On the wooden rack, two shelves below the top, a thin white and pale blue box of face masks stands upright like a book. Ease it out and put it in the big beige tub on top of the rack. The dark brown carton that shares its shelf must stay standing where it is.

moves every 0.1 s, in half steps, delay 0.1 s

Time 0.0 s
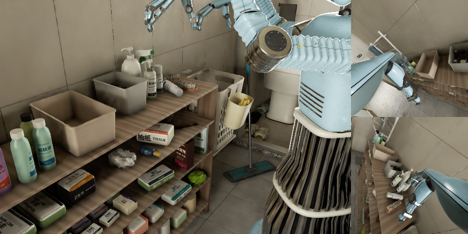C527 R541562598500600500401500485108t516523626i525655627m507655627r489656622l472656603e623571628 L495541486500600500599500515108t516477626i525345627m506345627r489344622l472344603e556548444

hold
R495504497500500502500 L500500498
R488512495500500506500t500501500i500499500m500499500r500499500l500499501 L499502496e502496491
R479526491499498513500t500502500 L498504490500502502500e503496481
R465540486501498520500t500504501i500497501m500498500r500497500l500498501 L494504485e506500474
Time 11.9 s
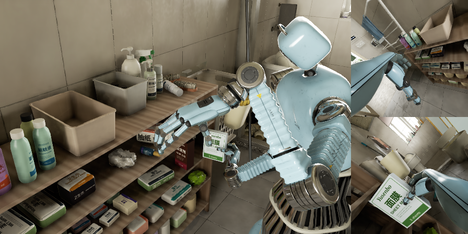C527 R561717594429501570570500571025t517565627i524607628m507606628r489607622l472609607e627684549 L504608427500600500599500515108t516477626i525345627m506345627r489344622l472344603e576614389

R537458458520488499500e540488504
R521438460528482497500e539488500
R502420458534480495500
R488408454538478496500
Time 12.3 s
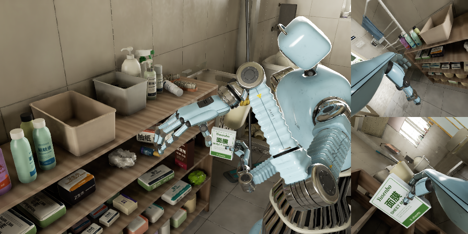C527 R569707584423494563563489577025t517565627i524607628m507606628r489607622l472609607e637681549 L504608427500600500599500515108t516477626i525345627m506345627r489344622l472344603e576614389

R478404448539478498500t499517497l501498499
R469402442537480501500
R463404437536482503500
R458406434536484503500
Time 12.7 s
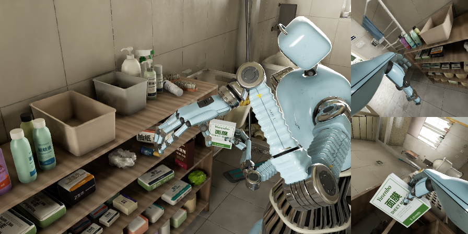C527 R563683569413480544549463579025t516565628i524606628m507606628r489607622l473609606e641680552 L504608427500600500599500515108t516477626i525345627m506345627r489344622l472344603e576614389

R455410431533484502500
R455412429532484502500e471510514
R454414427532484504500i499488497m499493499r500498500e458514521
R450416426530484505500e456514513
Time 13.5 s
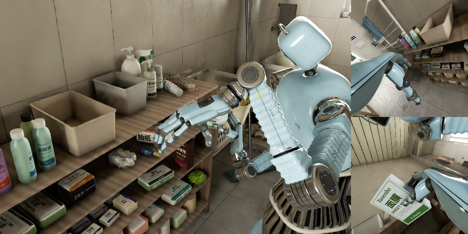C527 R542644536407465512534431564024t514563629i525603627m506604627r489606622l473608606e626684555 L504608427500600500599500515108t516477626i525345627m506345627r489344622l472344603e576614389

R427424432531486500500e422506512
R422426437531486498500e423502505
R416428445529486499500r500498500l499499501e421498508
R409430451528486497500e418492509
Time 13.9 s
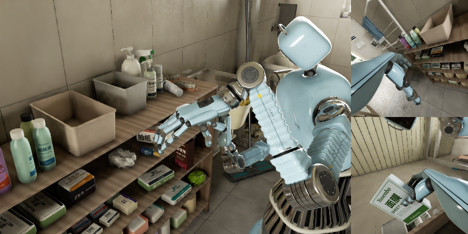C527 R528630522407464497529420552024t514563629i525603627m506604627r489605622l473608606e609686558 L504608427500600500599500515108t516477626i525345627m506345627r489344622l472344603e576614389

R404430457529486493500
R402432463529488493500
R399432468529488491500
R396432473528488487500
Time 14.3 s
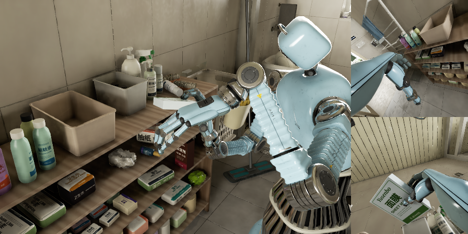C527 R504613510406472479520408534024t515563629i525603627m506604627r489605622l472608607e590683558 L504608427500600500599500515108t516477626i525345627m506345627r489344622l472344603e576614389

R395432477527488485500
R394432480528490482500e418466501
R390434483527490478500e421462489
R391436485527492477500
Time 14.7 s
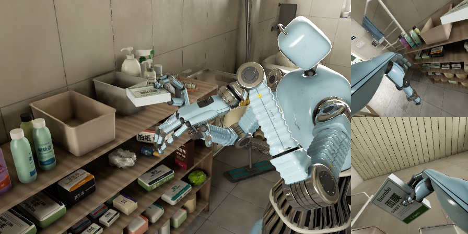C527 R480600504406490467506401514024t515563629i525603627m506604627r489605622l472608607e572677559 L504608427500600500599500515108t516477626i525345627m506345627r489344622l472344603e576614389

R401440486523492478500t503521494i499489498m500494499r500498500l500499500
R415446489521494478500e461472357
R416452487522494474500e461452332
R408462480524494465500e440422381
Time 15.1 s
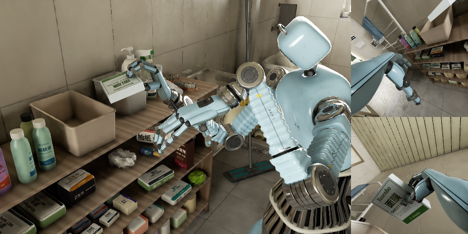C527 R458588501409513461488401495024t515563629i525604627m506604627r489605622l472607607e559669541 L504608427500600500599500515108t516477626i525345627m506345627r489344622l472344603e576614389

R404462481523496461500e424406445 L500498502
R411462482520500458500e422402485
R421462481520502458500e427398504
R431466483520504458500e435394513
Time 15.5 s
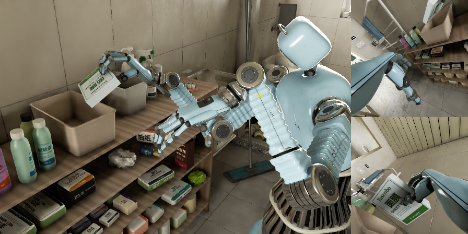C527 R438583496419546463460411477024t516563629i525604627m506604627r489605622l472607607e544650527 L504608427500600500599500515108t516477626i525345627m506345627r489344622l472344603e576614389

R442470482518506458500e444392516
R452476483516508459500e454390514
R463482485516510459500e467390500
R472484489513510464500
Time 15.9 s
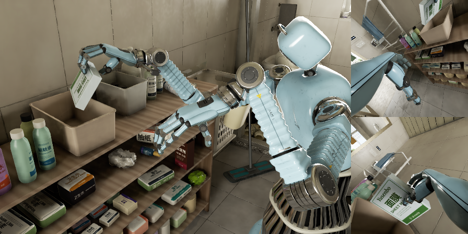C527 R426580492438575475433433468024t516563629i525604627m506604627r489605622l472607607e531626530 L504608427500600500599500515108t516477626i525345627m506345627r489344622l472344603e576614389

R481488490510508473500
R490492494506504482500
R495492497503502489500
hold
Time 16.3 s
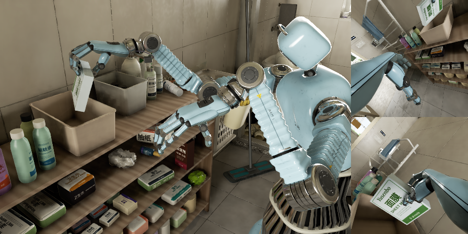C527 R423579490453587483420450467024t516563629i525604627m506604628r489605622l472607607e528608528 L504608427500600500599500515108t516477626i525345627m506345627r489344622l472344603e575614389

hold
hold
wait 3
R504496501
hold
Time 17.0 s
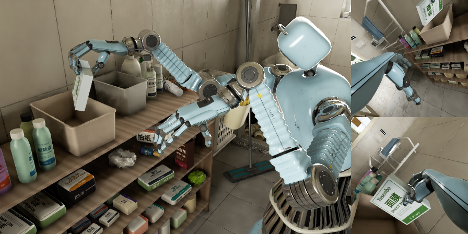C527 R423579490454587484419451467024t516563629i525604627m506604628r489605622l472607607e528606528 L504608427500600500599500515108t516477626i525345627m506345627r489344622l472344603e575614389

hold
hold
R495506497501504496500
R490518494503506487500
R485536491503506481500
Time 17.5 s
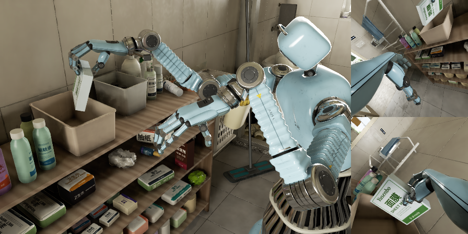C527 R423580490455588484418452468024t516563629i525604627m506604628r489605622l472607607e528605528 L504608427500600500599500515108t516477626i525345627m506345627r489344622l472344603e575614389

R482550492504508476500t503521494i498488497l500498500
R482564494505508478500
R486568495504504484500
R489574497503500489500
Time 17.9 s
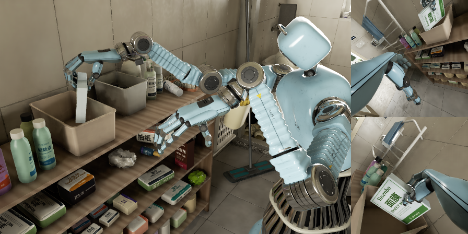C527 R420589488468594489411466471024t516563629i525604627m506604628r489605622l472607607e529597526 L504608427500600500599500515108t516477626i525345627m506345627r489344622l472344603e575614389

R492570500502500491500
R496560499502500493500
R496546499501500496500
R498530500
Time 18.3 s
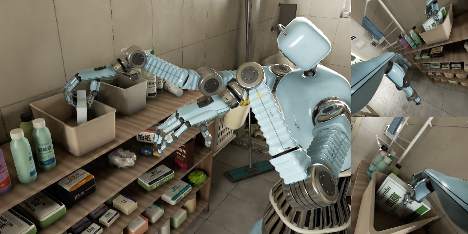C527 R418607488477597492408476471024t516563629i525604627m506604628r489605622l472606607e529600526 L504608427500600500599500515108t516477626i525345627m506345627r489344622l472344603e575614389

R500522502500500498500
R500512502
R500504500
hold
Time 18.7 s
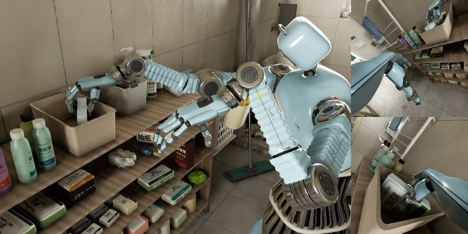C527 R417613488479597491407477471024t516563629i525604627m506604628r489605622l472606607e529602526 L504608427500600500599500515108t516477626i525345627m506345627r489344622l472344603e575614389

hold
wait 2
R502500501
hold
R500500502
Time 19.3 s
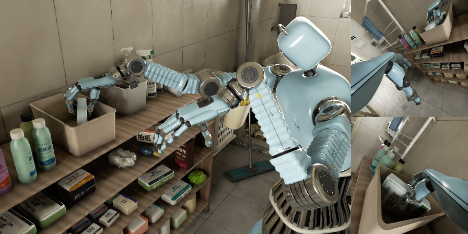C527 R417613488478597491407477471024t516563629i525604627m506604627r489605622l472606607e529603526 L504608427500600500599500515108t516477626i525345627m506345627r489344622l472344603e575614389

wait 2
Rt502519495i498488498m500495500r500498500
Rt502518495i498489498l501499499
R500502502t500509499i499494499m500497500r500499500l500499500
Rt500499500i500499500m500500499r500500499l499500500
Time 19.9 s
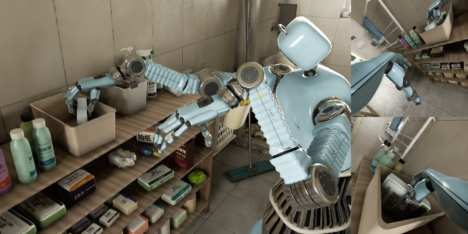C527 R417613488478597491407477471024t516563629i525605628m506604628r489605623l472606606e529603526 L504608427500600500599500515108t516477626i525345627m506345627r489344622l472344603e575614389

Rt500498498i500502500m500502500r500502500l500503500
Rt500493498i500504500m500504500r500505500l500505500
Ri500512500m500513500r500508501l500514500
Rt500497499i500513499m500512499r500511500
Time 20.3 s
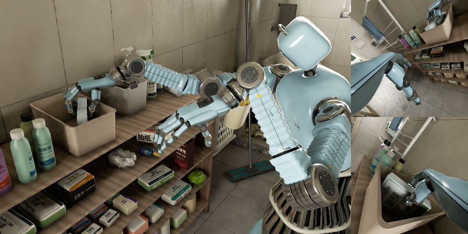C527 R417614488479597491407477471033t516558628i525608628m506608628r489608622l472610607e529603526 L504608427500600500599500515108t516477626i525345627m506345627r489344622l472344603e575614389

Rt500501499i500508499m500508499
Rt500506498i500501500m500502500l501502499
hold
Rm500499500
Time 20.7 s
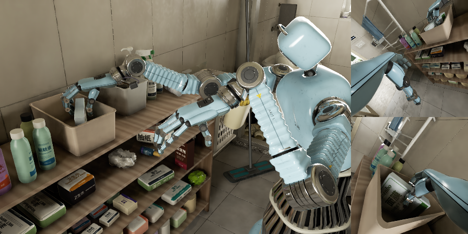C527 R417614488478597491407477471043t516558628i525618627m506618627r488618622l472620606e529603526 L504608427500600500599500515108t516477626i525345627m506345627r489344622l472344603e575614389

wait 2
R500496500t500489500i500512500m500512500r500512500l500509500
R502492500
R502480501500500502500t500490500i500510500m500510500r500510500l500511500
R502464501500500506500t500492500i500506500m500507500r500507500
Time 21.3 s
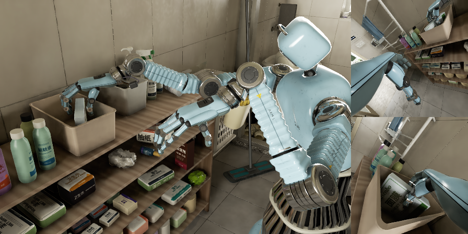C527 R417613488478597491407477471052t516555628i525624628m506624628r488625623l473626606e529602526 L504608427500600500599500515108t516477626i525345627m506345627r489344622l472344603e575614389

R509446502497500511500t500493500i500506500m500506500r500507500l500508500
R520438505497500511500l500504500
R536436511497500511500t500495500i500505500m500505500r500505500l500504500
R555438515497500511500l500504500
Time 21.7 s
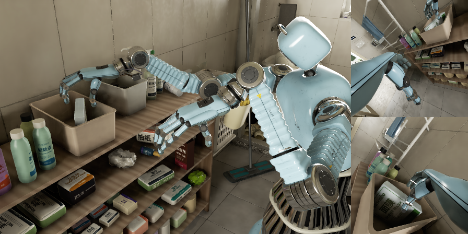C527 R419602488472595490409470471073t516544628i525634628m506634628r488636623l473637606e529604526 L504608427500600500599500515108t516477626i525345627m506345627r489344622l472344603e575614389

R567444518498500509500t500495499i500505499m500505499r500504500l500505500
R569448517498500507500
R558456516499500504500i500503500m500503500r500503500l500503500
R540470510500500502500
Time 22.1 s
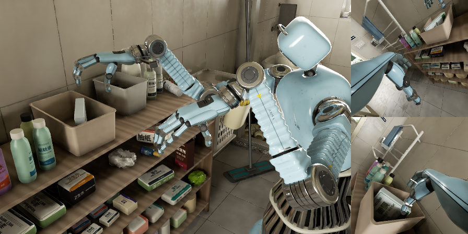C527 R432589492464592488412462472084t516539627i525639627m506640627r488640623l473643606e529615527 L504608427500600500599500515108t516477626i525345627m506345627r489344622l472344603e575614389

R522484507500500500500
hold
R502498501
hold
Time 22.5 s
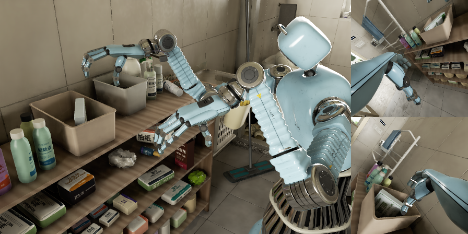C527 R438585494462592488413460472086t516539627i525641628m507641627r488642623l473645606e529617528 L504608427500600500599500515108t516477626i525345627m506345627r489344622l472344603e575614389

hold
hold
hold
hold
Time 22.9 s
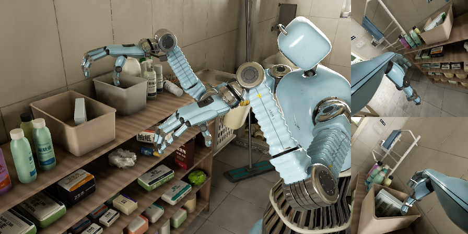C527 R438585494462592488412461472086t516539627i525641628m507641627r488642623l473645606e529617528 L504608427500600500599500515108t516477626i525345627m506345627r489344622l472344603e575614389

hold
hold
hold
hold
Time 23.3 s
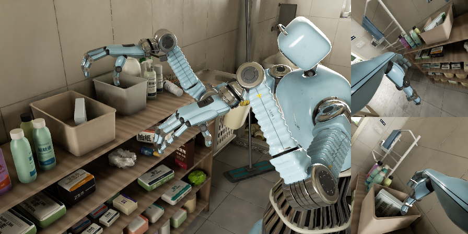C527 R438585494463592488412461472086t516539627i525641628m507641627r488642623l473645606e529617528 L504608427500600500599500515108t516477626i525345627m506345627r489344622l472344603e575614389

done
